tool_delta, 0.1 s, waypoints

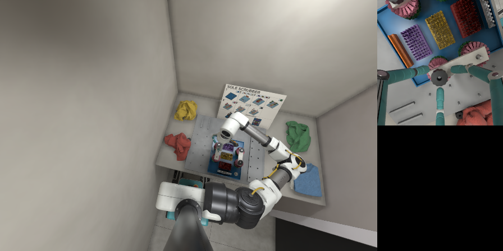R 204 998 294, 0 100 0, -94 0 -34, 46, tips 0 -30 200, 25 15 199, -25 15 199. Base. Camera 1910, 0 92 40, 100 0 0

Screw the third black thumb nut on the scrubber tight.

R502499499500500404499t500500500i500500500m500499500 B500500500
